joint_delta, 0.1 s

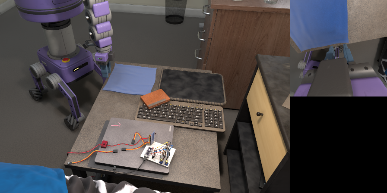R joints 11 29 -3 22 7 1 -42, 484 -65 499, 1 0 -100, 49 -87 0, 31. Torso joints 20. Camera 1220 -639 1153, -49 57 -66, 76 65 0

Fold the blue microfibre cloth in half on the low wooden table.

R502499501501490499507500
